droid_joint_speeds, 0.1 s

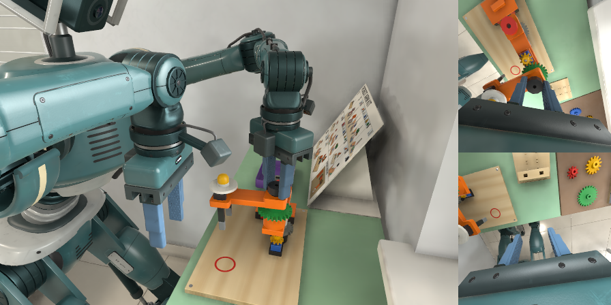R joints 125 54 -101 133 -63 89 -103, 299 -181 960, 0 -1 -100, 0 -100 1, 52. L joints 106 13 -92 90 105 -92 126, 434 -8 941, 0 0 -100, 76 -65 0, 31. Torso joints 280. Base. Camera 483 -530 1253, -23 88 -42, 97 25 0

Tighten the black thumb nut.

[0.00, 0.00, 0.00, -0.01, 0.00, 0.00, 0.00, 0.52, -0.15, 0.00, 0.19, 0.00, -0.15, -0.15, -1.95, 0.80, -0.002, 0.000, 0.000, 0.00]
